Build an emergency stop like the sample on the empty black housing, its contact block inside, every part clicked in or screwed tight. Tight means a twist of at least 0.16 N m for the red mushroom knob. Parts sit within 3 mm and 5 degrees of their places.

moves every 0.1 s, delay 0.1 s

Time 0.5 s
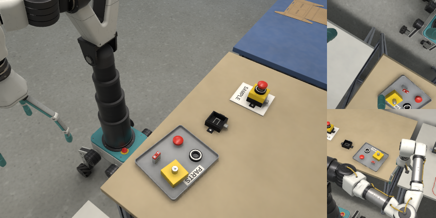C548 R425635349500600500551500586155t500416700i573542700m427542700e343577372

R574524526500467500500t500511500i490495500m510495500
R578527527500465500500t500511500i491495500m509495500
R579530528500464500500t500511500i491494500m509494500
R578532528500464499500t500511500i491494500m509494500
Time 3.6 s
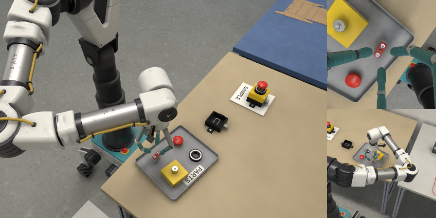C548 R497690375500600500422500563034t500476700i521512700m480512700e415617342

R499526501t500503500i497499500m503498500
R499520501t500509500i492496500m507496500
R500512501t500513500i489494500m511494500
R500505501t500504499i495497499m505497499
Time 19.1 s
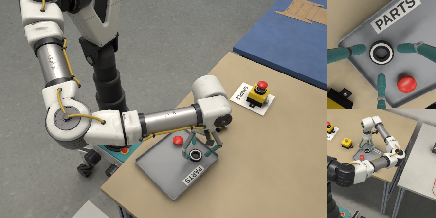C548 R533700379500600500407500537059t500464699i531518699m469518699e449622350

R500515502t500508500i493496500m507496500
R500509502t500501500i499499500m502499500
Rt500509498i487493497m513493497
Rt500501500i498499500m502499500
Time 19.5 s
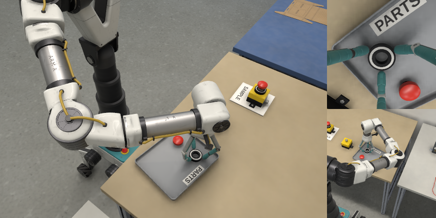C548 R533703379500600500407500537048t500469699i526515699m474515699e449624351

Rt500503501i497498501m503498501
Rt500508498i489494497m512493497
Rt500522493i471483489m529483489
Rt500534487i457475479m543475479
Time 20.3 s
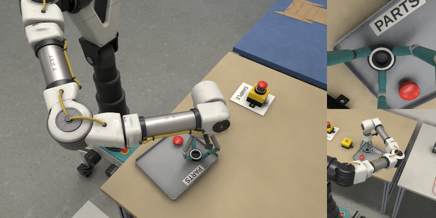C548 R533701379500600500407500537040t500474697i523514699m478514699e449623350

R509449516
R516445526
R523452538
R531463550
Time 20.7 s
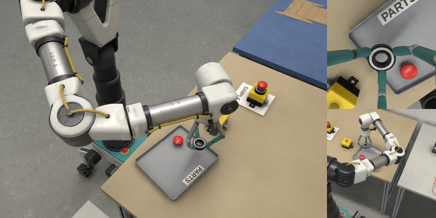C548 R538684387500600500407500537040t500474697i523514699m478514699e455617351

R536476558
R539487562
R539497562
R538503560
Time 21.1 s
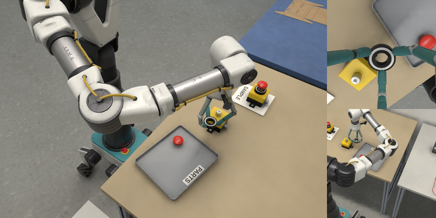C548 R548680403500600500407500537040t500474697i523514699m478514699e471616360

R531507550
R522509537
R513509522i457476479m541474479
hold
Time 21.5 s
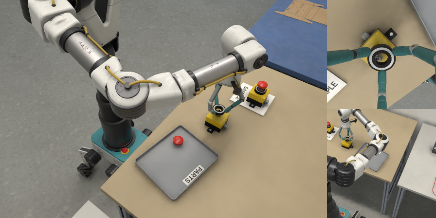C548 R556683417499600500407499537040t500474697i523514699m478514699e481617370

hold
R500500502
hold
hold
R500503502500500501500
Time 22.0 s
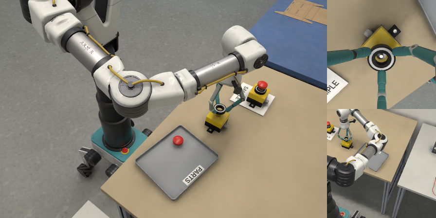C548 R557683418500600500407500537040t500474697i522514699m477514699e482617370

R500506501
R501509501500500502500
R501509501
R500510502
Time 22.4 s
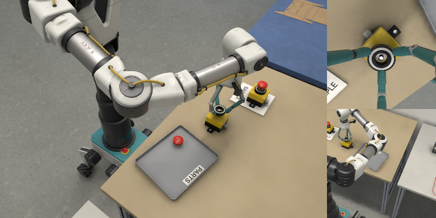C548 R557686417498600500407498537040t500474697i522514699m477514699e482618371

R500512502
R499514501
R500515501m543475479
R500514501
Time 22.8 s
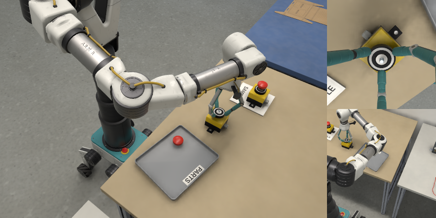C548 R557691417498600500407498537040t500474697i522514698m477514699e482620372

R500513501
R500512501
R500511501
R500504501t500531490i459475481m541475481
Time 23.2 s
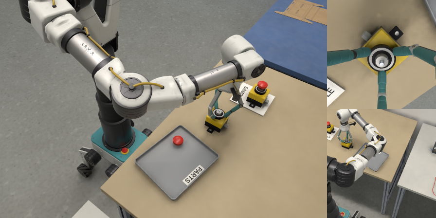C548 R557691418498600500407498537040t500474697i523514698m478514698e482621372

R500498501
R500497501
R500497501
hold
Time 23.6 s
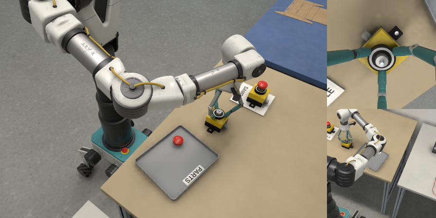C548 R557691418498600500407498537040t500474697i523514698m478514698e482620372

hold
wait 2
R499499501t500516495i478487492m522487492
Rt500499500i500500501m500500501
R500498501i501500500m499500500
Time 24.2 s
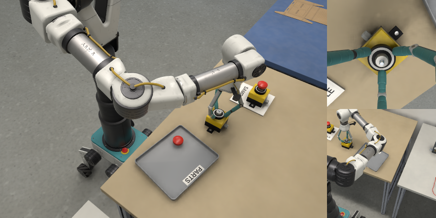C548 R557691418498600500407498537042t500473697i523514699m477515699e482620372

R500497501t500499500i501501500m499501500
R499494501500496500500t500499500i501501499m499500499
R497489500500489500500t500498500i502501500m499501500
R491481497500476500500t500493501i506503500m494503500
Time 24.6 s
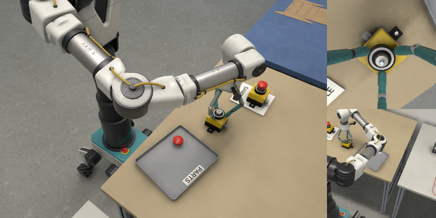C548 R557690417498600500406498533046t500471698i525516699m475516699e482620371

R482476492500464499500t500498501i502501500m498501500
R470476484500455499500i501500500m499500500e476489474
R458480477501451500500t500502501
R450485473501449500500t500500501
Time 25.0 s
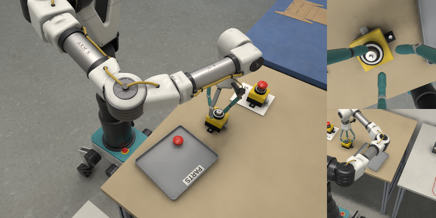C548 R548682412499600500401499484052t500468699i528516699m472517699e476616364

R446491470501449500500
R444497470500449500500
R444503470500449500500
R446510472500449501500i500500501
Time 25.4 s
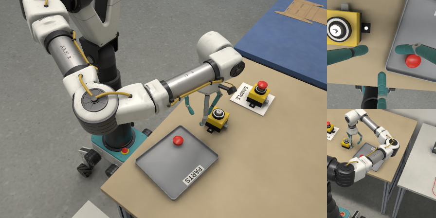C548 R533681403500600500420500440052t500468700i528516699m472517699e460613352

R451517474500449501500
R461525480500448501500
R472530485500450500500
R483527492500456500500
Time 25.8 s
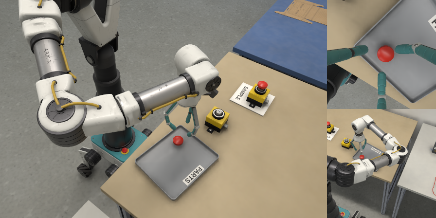C548 R519688395500600500464500407052t500468700i528516700m472517699e445613346

R491522496500465500500
R497513500500478500500
R499506501
hold
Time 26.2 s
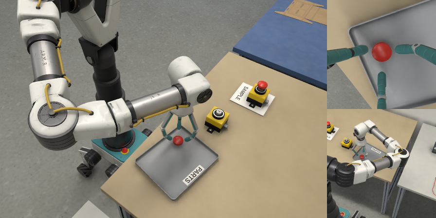C548 R517694393500600500495500400052t500468700i528516700m472517699e443615346

hold
hold
R500506501
R500513501
R500520501
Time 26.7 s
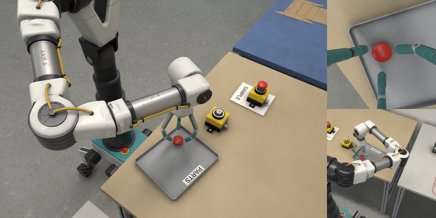C548 R517696393500600500495500400052t500468700i528516700m472517699e443615346

R500521501t500503500i497498500m501499501
R500517501t500505500i495497500m506496501
R499510501t500505500m508495500
Rt500505500i495497500m505497500
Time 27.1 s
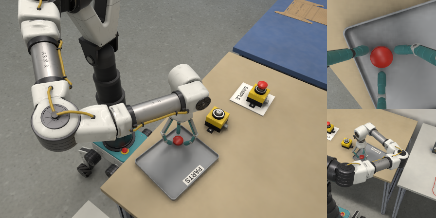C548 R517701393500600500495500400044t500472699i524514700m476515700e443618347

Rt500505500i496497500m503498500
R500500501t500508498i490494497m509494497
Rt500517494i478487491m522487491
Rt500524492i469482487m530482487
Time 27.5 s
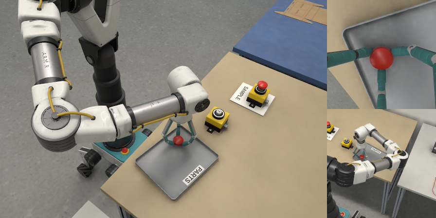C548 R517702393500600500495500400034t500476699i520512699m481512699e442618347

Rt500518494i477486491m523486491
R500495502499497500500t500519494i475485490m525485490
R500489502499492500500i475484490
R503477503500482500500
R507463506500468500500
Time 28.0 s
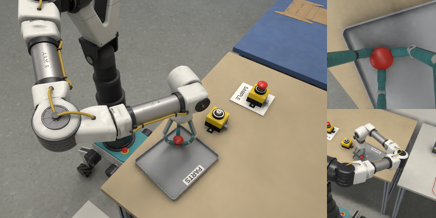C548 R517701393500600499499499400033t500477698i520512699m481511699e443617346

R516453511500457500500
R526451517500450501500
R538458524500447501500t500521493i473483489m527484489
R549468531500446501500t500524492i469481487m531482487
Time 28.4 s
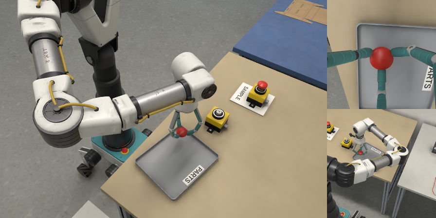C548 R524686397500600500549500413033t500477698i520512699m481512699e451610347

R557479536500446500500t500527490i466479484m534480484
R562488538500446500500t500528490i464477483m536478483
R561495538500446500500
R558498536500446500500
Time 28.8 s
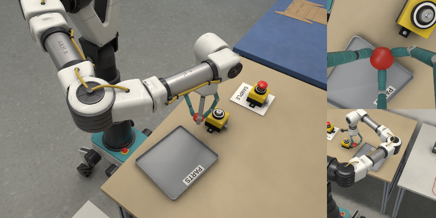C548 R540681407499600500586501448032t500478698i520512699m482512699e470606357

R549499531500451499500
R537499524500458499500
R523499515500470499500
R511499508t500520494i473482489m527483489
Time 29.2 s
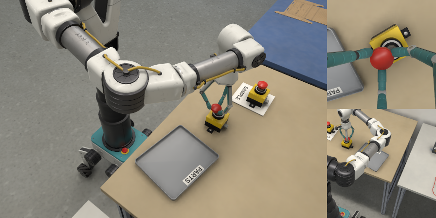C548 R556681417499600500600501502032t500478698i520512699m482512699e482605367

Rt500518495i475483490m525484490
hold
hold
R500499502499500499500
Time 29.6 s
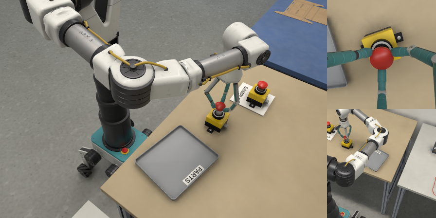C548 R557681418499600500600501508033t500477698i520512699m481512699e483605368

hold
hold
R500501501500500500500
R501504500
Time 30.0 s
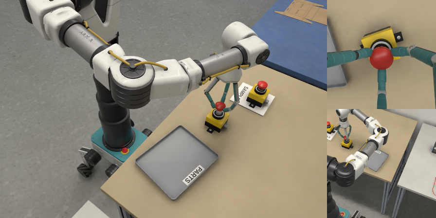C548 R557681418500600499600500508033t500477698i520512699m481512699e483605368

R501506500
R501507500
R500506501
R500505501
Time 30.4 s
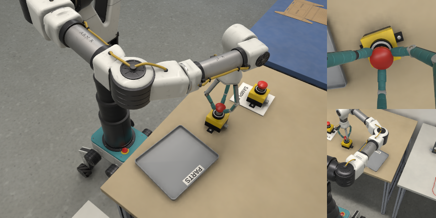C548 R557683417500600500600500508033t500477698i520512699m481512699e483606368

hold
Rt500521493i473484488m526483489
Rt500524492i469481486m530481487
Rt500527490i466479484m533479484
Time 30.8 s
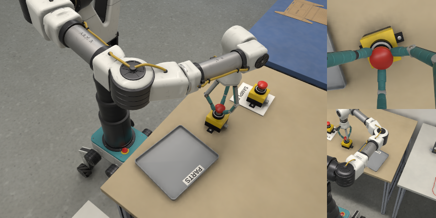C548 R557684417500600500600500508032t500477698i520511699m482511698e483606368

Rt500529490i464479484m535479484
hold
R500501502500512500500t500528490
R499500502500535500500
R499500502500557500500
R499500502500571500500
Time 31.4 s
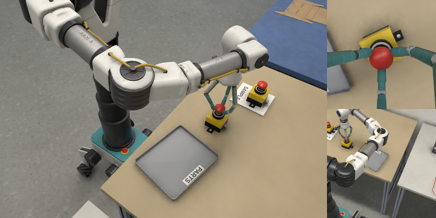C548 R557684417500600500596500472032t500477698i520512699m481511699e483607368

R500500503500577500500
R500500503500579500500
R500500503500579500500
R500500502500579500500
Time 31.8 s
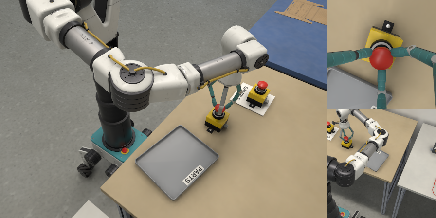C548 R557684417500600500543500410032t500477698i519512699m481511699e483609369

R500500502500579499500i465478483m535478483
R500500502500579499500
R500500502500579499500
R501500502500579500500e499513503
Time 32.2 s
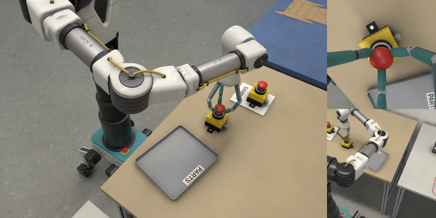C548 R557684418500600500461500408032t500477698i520512699m481511698e482611369

R501500502500579500500
R501500502500579500500
R501500502500579500500
R501500501500579500500
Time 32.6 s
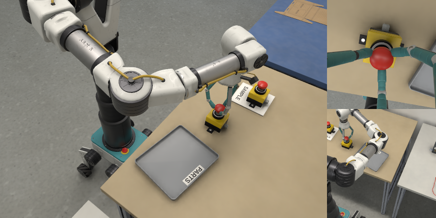C548 R557684418500600500409500459032t500477698i520512699m482512698e482615370

R501500501500579500500
R500500501499578500500
R500500501499578500500
R500500501499578500500e498515505
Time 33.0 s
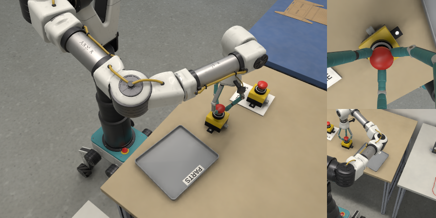C548 R557684418500600500409500542032t500477698i520512699m482512698e482618371

R500500501500578499500
R500500501500579499500
R500500501500579499500
R500500501500579500500t500524492i468479485m531479485
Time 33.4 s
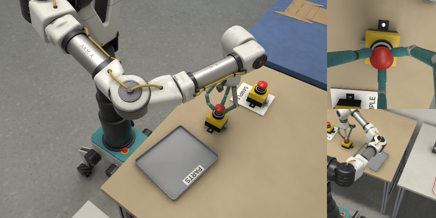C548 R557684418500600500482500598032t500477698i520512699m482512698e481623372

R500500501500578500500t500523493i470481487m529480487
R499500501500578500500t500525492i468480486m530479486
R499500501500568500500t500513496i483490494m516489494
R499500502500551500500t500501500i500500501m501500500
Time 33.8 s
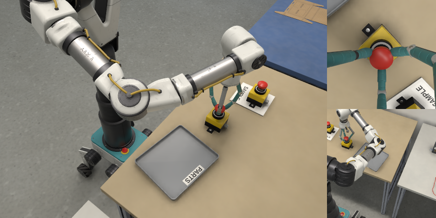C548 R557684418501600500558500581033t500477698i520512699m481512699e480627374

R499500502500532500500t500499500i501500500m500501500
Rt500499500i501501500m499501500
Rt500498500i501501500m499500500
Rt500498500i502501500m498500500
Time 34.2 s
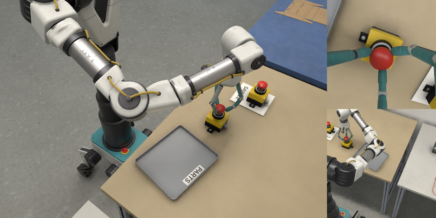C548 R557684418501600500573500568038t500474698i522513699m479514699e480629375

Rt500494500i504503500m494502500
Rt500495501i504503500m493502500
Rt500497501i503502500m495502500
R500499501499491501500
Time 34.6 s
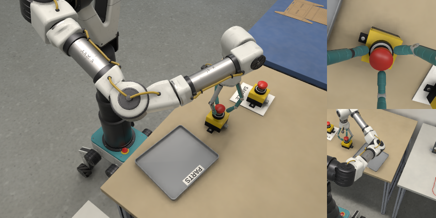C548 R557684418500600500573500568049t500469699i526515699m473516699e480629375

R500498501499470501500
R500497501499447501500e502490496
R500497501500432500500
R500498501500425500500
